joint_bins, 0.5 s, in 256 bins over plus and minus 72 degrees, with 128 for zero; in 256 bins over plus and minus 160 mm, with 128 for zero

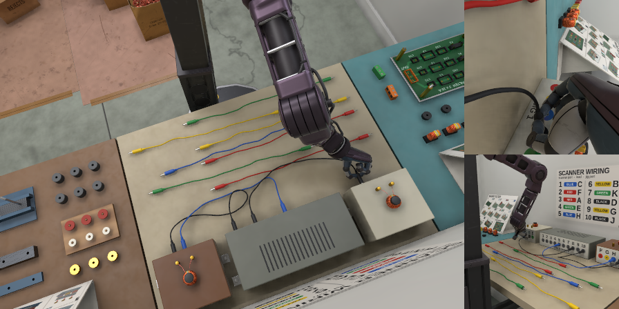R joints 25 75 -94 92 -31 -56 85, 324 -514 34, 11 -75 -66, 99 14 0, 2, tips 16 28 90, 15 48 92, 5 37 53, -9 36 47, -19 35 43. Torso joints 787. Base. Camera -41 -739 965, 1 36 -93, 99 -14 -5

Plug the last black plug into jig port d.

128 128 128 124 127 132 130 0 128 128 128 128 128 128 128 128 128 128 128 128 128 128 128 128 128 128 128
